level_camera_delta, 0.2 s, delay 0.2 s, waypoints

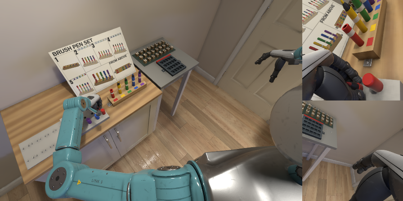R 557 440 492, 0 100 0, -10 0 99, 96, tips 15 -12 123, 21 106 124, 4 106 125. L -258 708 419, 0 100 0, -8 0 -100, 11, tips 15 -32 124, 24 -58 126, 6 -59 125. Base. Camera 742, 5 82 56, 100 -6 0

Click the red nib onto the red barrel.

R500500501500500500500 L510450510499500500489t502487497i498509497m500506498 B500500500
